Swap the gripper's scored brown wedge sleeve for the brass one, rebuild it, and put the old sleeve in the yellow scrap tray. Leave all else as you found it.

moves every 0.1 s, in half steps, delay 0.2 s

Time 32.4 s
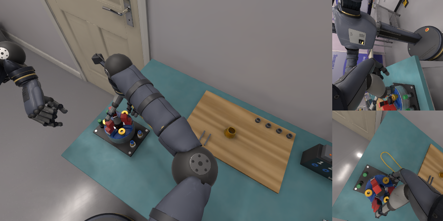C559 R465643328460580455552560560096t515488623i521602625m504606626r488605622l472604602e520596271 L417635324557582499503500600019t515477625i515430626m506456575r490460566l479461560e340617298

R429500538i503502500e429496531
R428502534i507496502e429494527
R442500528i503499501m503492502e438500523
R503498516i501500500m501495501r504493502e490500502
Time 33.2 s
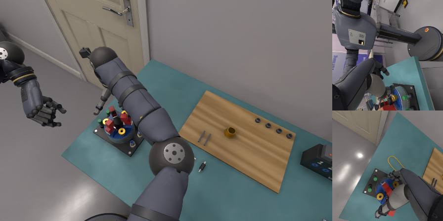C559 R459643336461580455553560560096t515488623i521606624m504606626r488606622l472604602e514595274 L415635324558582498504500600019t515477625i515430626m506456575r490460566l479461560e340617298

R457498501
R434500529
R433500536
R439500531i503492503
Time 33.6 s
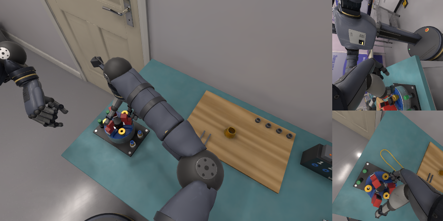C559 R460643330460580455553560560096t515488623i517612621m504606625r488606621l472604602e515596274 L416635323557582498504500600019t515477625i515430626m506456575r490460566l479461560e340617298

R444500522m504491502
R456498515i500500501m502493501r502494503
R471500508i500501500m501499500r502491504
Rm500501500
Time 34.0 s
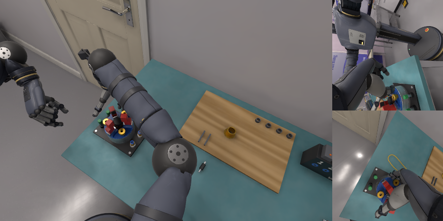C559 R450643336461580455553560560096t515488623i521605624m504606625r487612619l472604602e503595278 L416635324557582498504500600019t515477625i515430626m506456575r490460566l479461560e340617298

R501500502r500500499
Rr499501499
hold
Rr500501500
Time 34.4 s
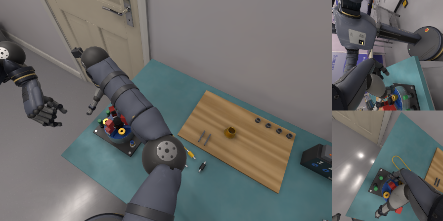C559 R448643337460580455552560560096t515488623i521604625m504606625r488606622l472604602e502595279 L416635324557582498504500600019t515477625i515430626m506456575r490460566l479461560e340617298

hold
R526500500
R572502499e548496485 Le500500500
R593502479e581496471
